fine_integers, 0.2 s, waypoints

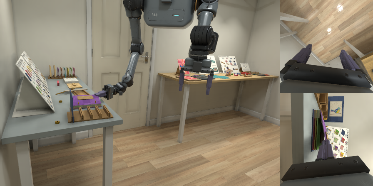R 300 -365 45, 92 -39 -9, 15 15 98, 1. L 565 234 227, 0 0 -100, 0 100 0, 94. Base. Camera 1318 237 397, -92 -28 -27, -31 95 6
29971,-36516,4474,13281,10773,7334,99,56507,23431,22694,-1,-31415,-3,9400,0,0,0

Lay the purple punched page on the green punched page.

29992,-36539,4464,13261,10795,7299,1498,56503,23413,22688,-4,-31416,-1,9400,-3,10,-4
